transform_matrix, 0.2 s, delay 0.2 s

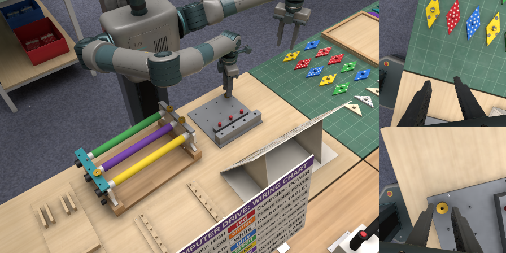R 361 237 898, 0 0 -100, 95 -30 0, 35. L 397 499 1059, 0 0 -100, 87 50 0, 45. Base. Camera 1224 -378 1902, -58 28 -76, 49 87 -6
right matrix: 0.297 0.955 0.003 0.361 0.955 -0.297 -0.004 0.237 -0.003 0.004 -1.000 0.898; gripper: 0.035
left matrix: -0.497 0.868 -0.003 0.397 0.868 0.497 -0.001 0.499 0.000 -0.003 -1.000 1.059; gripper: 0.045
base: 0.000 0.000 0.000

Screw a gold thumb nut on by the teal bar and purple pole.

right matrix: 0.297 0.955 0.003 0.360 0.955 -0.297 -0.004 0.236 -0.002 0.004 -1.000 0.872; gripper: 0.034
